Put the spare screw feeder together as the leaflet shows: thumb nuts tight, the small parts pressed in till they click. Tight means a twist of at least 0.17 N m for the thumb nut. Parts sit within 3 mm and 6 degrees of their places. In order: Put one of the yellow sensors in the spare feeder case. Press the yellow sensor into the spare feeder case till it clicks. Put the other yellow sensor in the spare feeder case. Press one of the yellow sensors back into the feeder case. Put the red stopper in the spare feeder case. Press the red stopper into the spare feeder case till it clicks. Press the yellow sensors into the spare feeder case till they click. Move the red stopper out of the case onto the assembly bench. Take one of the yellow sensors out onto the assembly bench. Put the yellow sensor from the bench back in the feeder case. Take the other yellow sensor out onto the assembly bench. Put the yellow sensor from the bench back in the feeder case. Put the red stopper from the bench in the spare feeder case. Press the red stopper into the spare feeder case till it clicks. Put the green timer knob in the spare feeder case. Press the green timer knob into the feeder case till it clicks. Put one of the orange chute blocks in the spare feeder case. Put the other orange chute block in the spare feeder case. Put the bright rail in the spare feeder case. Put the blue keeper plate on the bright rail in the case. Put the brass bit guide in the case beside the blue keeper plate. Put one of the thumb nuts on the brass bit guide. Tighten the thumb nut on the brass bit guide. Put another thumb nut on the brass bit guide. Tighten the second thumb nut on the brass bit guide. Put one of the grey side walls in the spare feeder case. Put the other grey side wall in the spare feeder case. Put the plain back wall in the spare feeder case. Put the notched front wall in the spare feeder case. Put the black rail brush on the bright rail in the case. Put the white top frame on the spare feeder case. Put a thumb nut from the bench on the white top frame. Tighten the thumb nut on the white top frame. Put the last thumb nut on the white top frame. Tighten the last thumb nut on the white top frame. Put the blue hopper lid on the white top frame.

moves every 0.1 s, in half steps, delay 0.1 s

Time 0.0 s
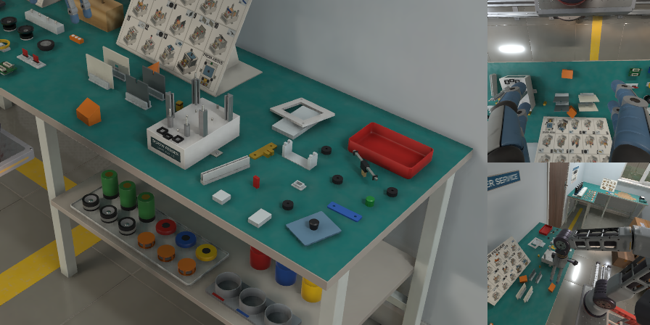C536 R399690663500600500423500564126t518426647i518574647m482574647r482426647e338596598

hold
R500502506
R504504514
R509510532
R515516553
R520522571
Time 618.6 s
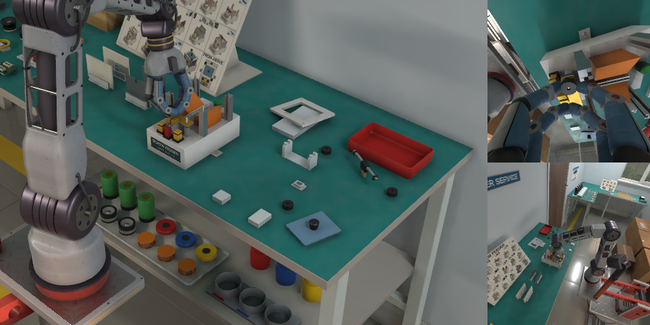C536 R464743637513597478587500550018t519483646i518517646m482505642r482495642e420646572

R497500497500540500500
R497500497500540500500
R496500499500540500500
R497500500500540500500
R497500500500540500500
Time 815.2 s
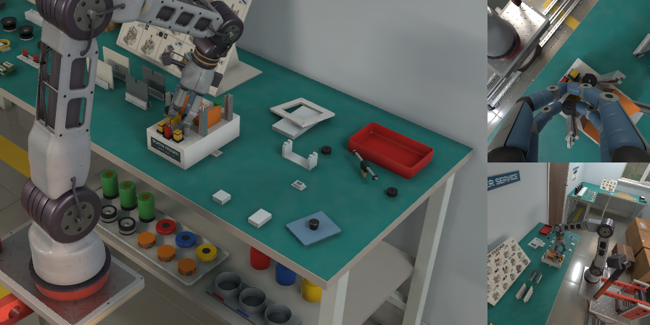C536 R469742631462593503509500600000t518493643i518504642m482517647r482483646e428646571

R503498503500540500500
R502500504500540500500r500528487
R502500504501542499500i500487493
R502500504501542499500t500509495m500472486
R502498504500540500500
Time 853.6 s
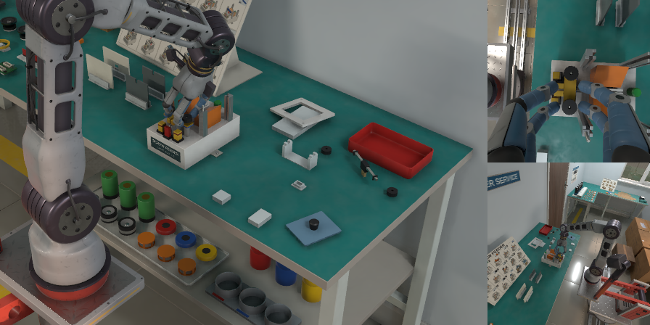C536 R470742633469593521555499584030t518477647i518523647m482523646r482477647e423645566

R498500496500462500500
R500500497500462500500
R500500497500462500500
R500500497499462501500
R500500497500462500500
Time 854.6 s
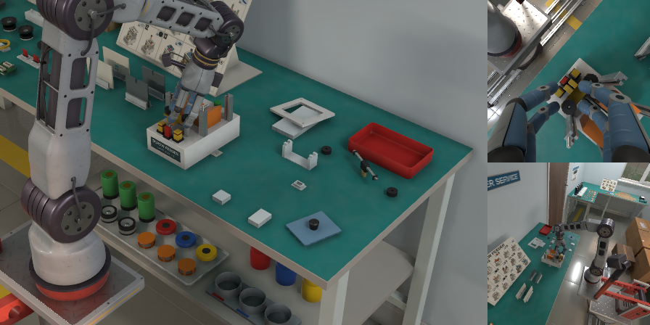C536 R469742631463593497492500600030t518477647i518523647m482523646r482477647e429647573

R500500497500462500500
R500500497500462500500
R500500497500460500500
R503500497499460501500
R503500497499462501500
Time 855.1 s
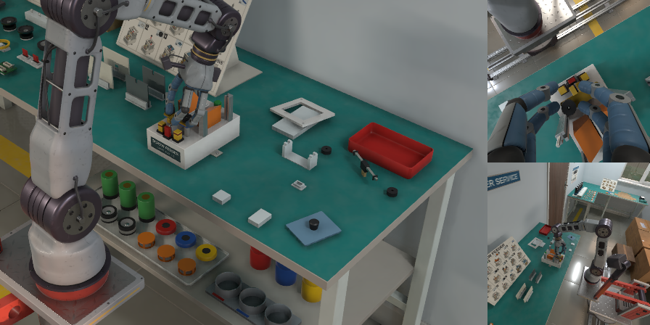C536 R469742629466593485459500591030t518477647i518523647m482523646r482477647e431647576

R503500497500464500500
R501500496500466500500
R501500499500472500500
R500500500500482500500
R500500500500492500500
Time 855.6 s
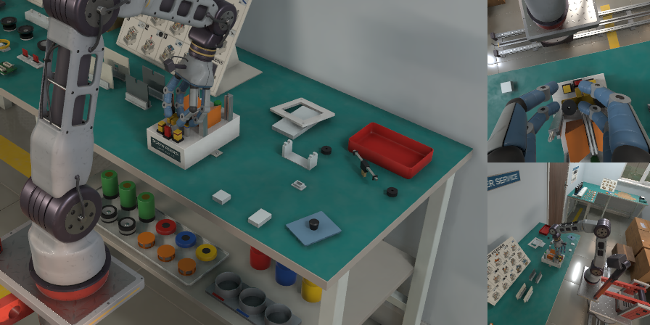C536 R470742628471593476435500576030t518477647i518523647m482523646r482477647e431648578

hold
hold
Rt500504500i500497500m500497500r500503500
Rt500506500i500493500m500494500r500507500
Ri500495500r500505500
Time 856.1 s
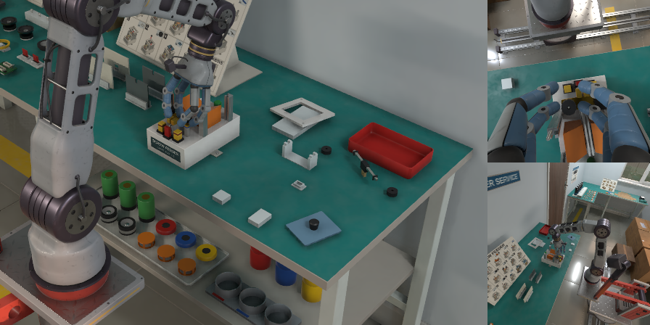C536 R470742628472593475433500575024t518480647i518521647m482521646r482479647e431648578

Rt500506500i500495500m500496500r500505500
Rt500505500i500495500m500501500r500500499
Rt500503499i500495499m500495499r500506498
Rt500508496i500487494m500485494r500516494
Rt500515492i500478488m500474488r500527488
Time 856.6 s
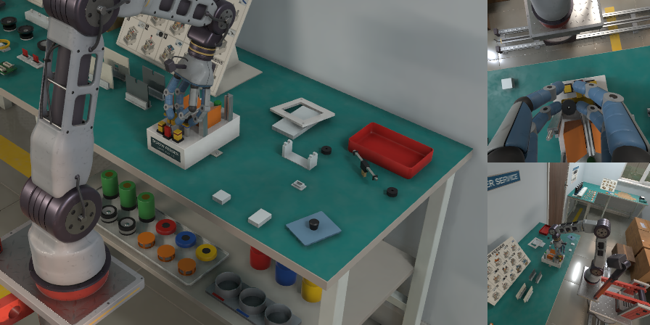C536 R470742628472593475434500575007t518488645i518511645m482518646r482482646e431648578

Rt500517491i500475486m500469484r500532484
Ri500482490
Rr500531484
Ri500484491
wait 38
R500500500500502500500
R500500500500508500500
R499500501500516500500
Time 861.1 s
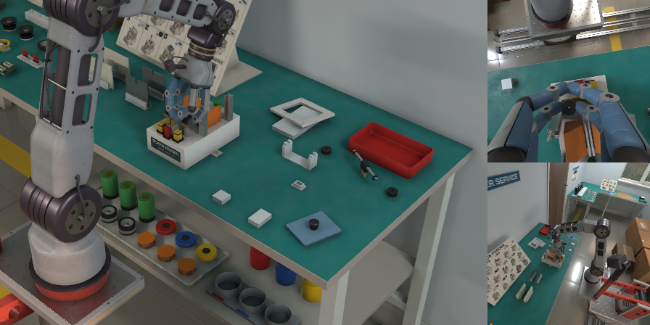C536 R470742628471593476435500576000t518493643i518504641m482517646r482483646e431648578

R499500501500526500500
R500500503500534500500
R500498503500538500500
R500498503500538500500
R499500501501538499500
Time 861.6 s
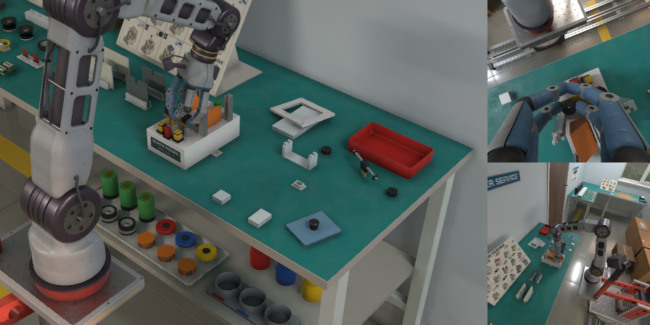C536 R470742629465592484458500591000t518493643i518504641m482517646r482483646e431648576

R499500501501538499500
R500500503500540500500
R500500503500540500500
R500500503500540500500
R500500503500538500500
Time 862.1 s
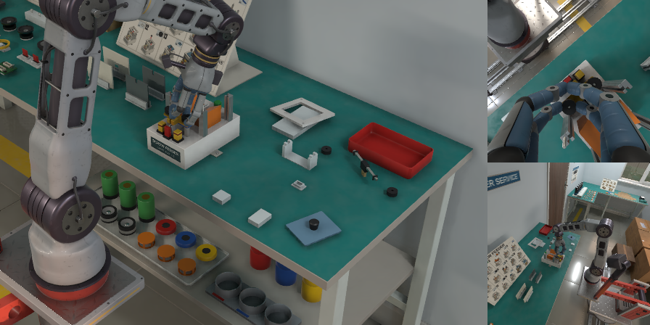C536 R469742630463593497491500600000t518493643i518504641m482517646r482483646e429647573

R500500503500538500500
R500500503500540500500
R500500503500540500500
R503500503500540500500
R502500504500538500500
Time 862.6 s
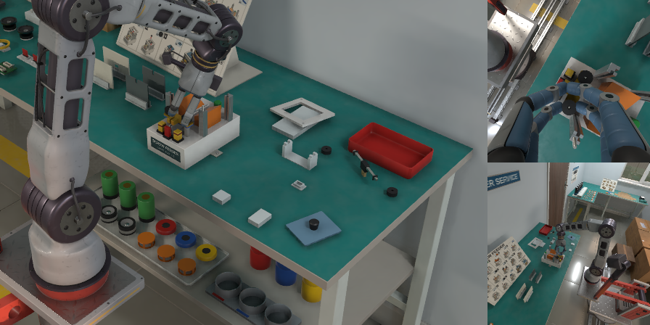C536 R469742632463593509524500597000t518493643i518504641m482517646r482483646e427646569

R502500504500538500500
R503500503500538500500
R501500501500538500500
R502500504500538500500
R502498504500532500500
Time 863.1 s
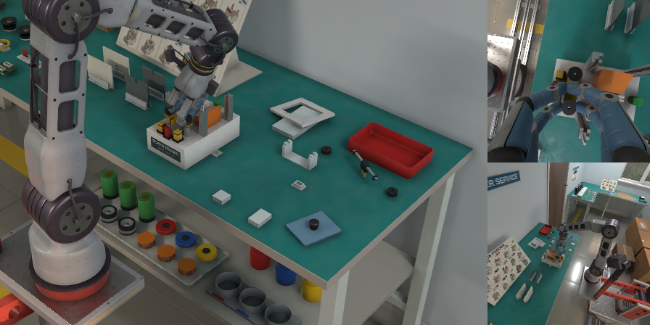C536 R470742633468593520554500584000t518493643i518504641m482517646r482483646e423645566

R501498501500522500500
R501500501500512500500
hold
hold
Rt500511494
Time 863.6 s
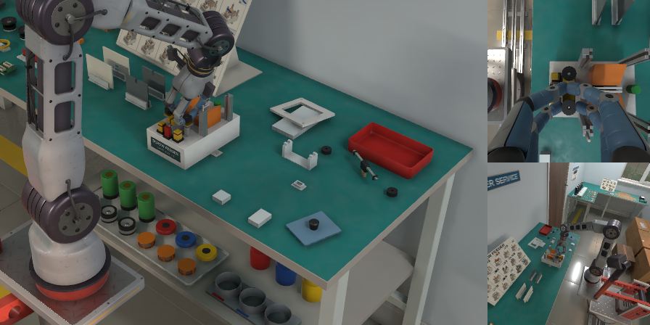C536 R470742633470593524563500578000t518493643i518504641m482517646r482483646e422645564

Rt500505497i500492496m500478490r500523490
Rt500493501i500507502m500493497r500507497
Rt500485503i500518505m500504500r500495500
Rt500486504i500519506m500506501r500494501
Ri500514504m500506501r500494501
R500500500500502500500r500497501
Rt500499500i500502500m500501500r500499500
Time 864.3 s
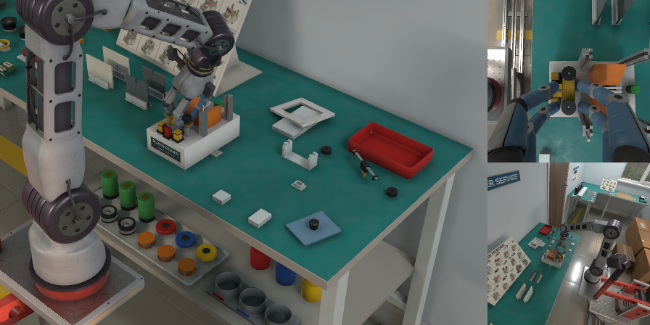C536 R470742633471593524563500578029t518478647i518522647m482523647r482476647e422645564

hold
hold
R499500499500494500500
R500500497500488500500
R500500497500478500500
R499500499500470500500
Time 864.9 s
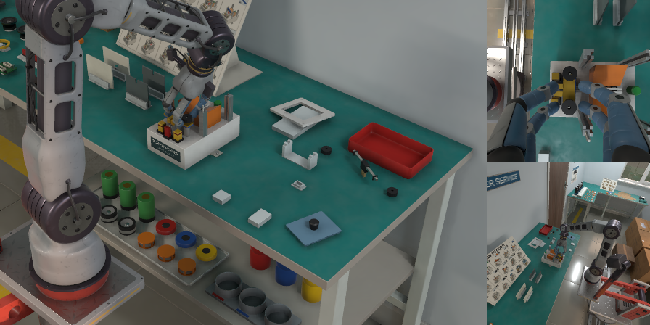C536 R470742633469593522559500580030t518477647i518523647m482523647r482477647e423645565

R499502499500464500500
R498502496500462500500
R498500496500462500500
R500500497500462500500
R500500497500460500500
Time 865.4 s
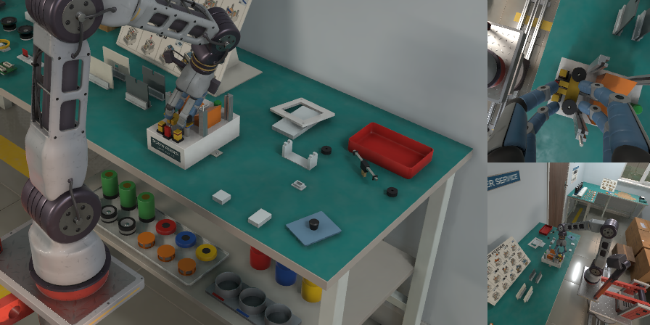C536 R469742632464593512532500595030t518477647i518523647m482523647r482477647e426646569

R500500497500460500500
R498500496500462500500
R500500497500462500500
R500500497500462500500
R500500497500460500500
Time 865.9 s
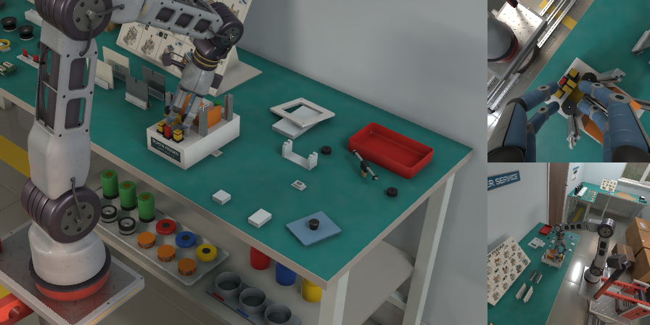C536 R469742631462593500498499600030t518477647i518523647m482523647r482477647e429647573

R500500497500462500500
R503500497500462500500
R503500497500462500500
R503500497499460499500
R500500497499462499500
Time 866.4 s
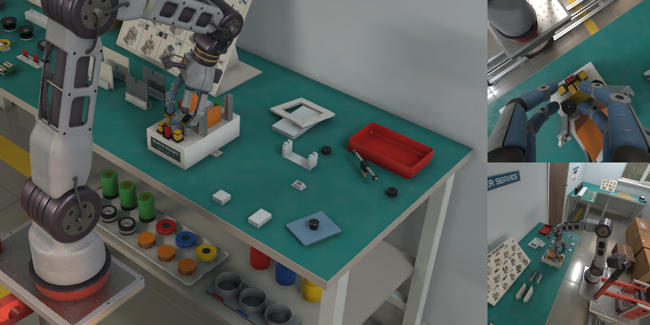C536 R470742630465593488465499594030t518477647i518523647m482523647r482477647e431647576

R501500499500462500500
R500500497500462500500
R503500497500464500500
R500500497500474500500
R501500499500484500500
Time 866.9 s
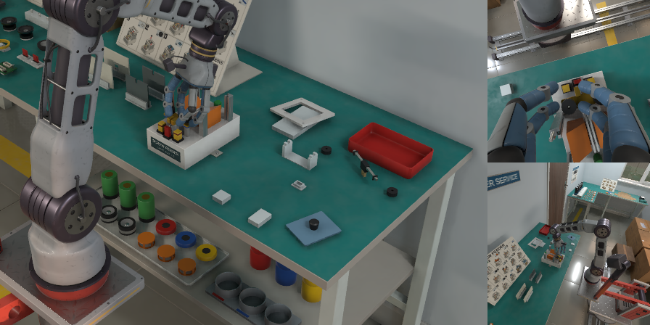C536 R470742629471593477437500578030t518477647i518523647m482523646r482477647e431648578

R500500500500492500500
hold
hold
Rt500502500i500498500m500499500r500502500
Rt500505500i500495500m500495500r500505500
Rt500505500i500495500m500492500r500505500
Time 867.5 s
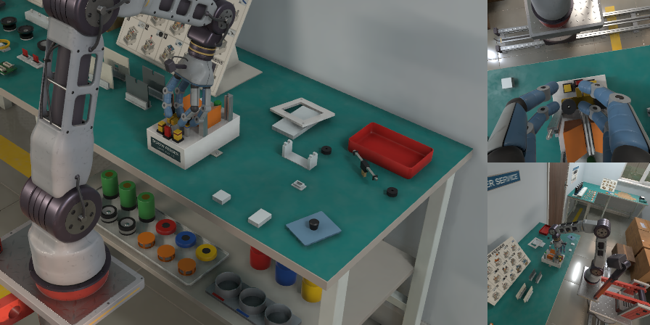C536 R470742629472593475434500575028t518478647i518522647m482523646r482477647e431648578

Rt500505500i500495500m500495500r500505500
Rt500505500i500495500m500501500r500502500
Rt500502500i500497500m500499500
Rt500505498i500492497m500490497r500510497
Rt500511495i500483492m500479492r500521492
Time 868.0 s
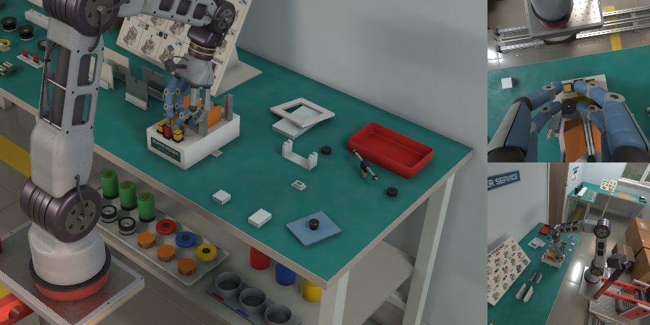C536 R470742629472593476434500575014t518485647i518515647m482519647r482480647e431648578

Rt500518491i500474486m500469485r500531485
Rt500516491i500478487m500468483r500532483
Rt500511494i500484491m500469484r500531484
Ri500485492m500470485r500530485
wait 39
R499500499500504500500
R499500499500510500500
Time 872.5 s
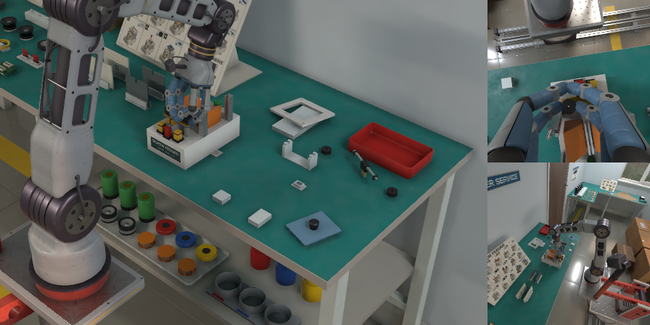C536 R470742629472593476434500575000t518493643i518504641m482517646r482483646e431648578

R497500500500522500500
R497500500499530501500
R496500502499536501500
R496500502500538500500
R496500502500540500500
